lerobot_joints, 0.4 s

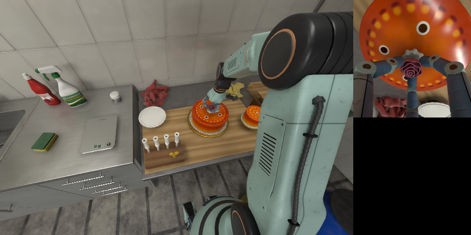R joints 13 23 102 5 41 -137, 497 -110 139, 13 0 -99, -51 86 -6, 30, tips 0 -24 146, 20 11 146, -19 11 146. Torso joints 282. Base. Camera 46 194 686, 60 -13 -79, -21 -98 0
{"j1.pos": 13.1, "j2.pos": 22.8, "j3.pos": 102.3, "j4.pos": 4.9, "j5.pos": 40.7, "j6.pos": -137.0, "grip.pos": 21, "thumb_x.pos": 0.0, "thumb_y.pos": -24.5, "thumb_z.pos": 145.7, "index_x.pos": 19.8, "index_y.pos": 11.0, "index_z.pos": 146.0, "middle_x.pos": -19.4, "middle_y.pos": 11.2, "middle_z.pos": 146.0, "t1.pos": 282.2, "forward.pos": 0.0, "left.pos": 0.0, "turn_left.pos": 0.0}

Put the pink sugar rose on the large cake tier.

{"j1.pos": 13.1, "j2.pos": 23.3, "j3.pos": 102.8, "j4.pos": 5.0, "j5.pos": 39.7, "j6.pos": -137.2, "grip.pos": 11, "thumb_x.pos": 0.0, "thumb_y.pos": -19.2, "thumb_z.pos": 143.7, "index_x.pos": 13.5, "index_y.pos": 6.7, "index_z.pos": 143.1, "middle_x.pos": -13.4, "middle_y.pos": 6.2, "middle_z.pos": 143.0, "t1.pos": 282.2, "forward.pos": 0.0, "left.pos": 0.0, "turn_left.pos": 0.0}
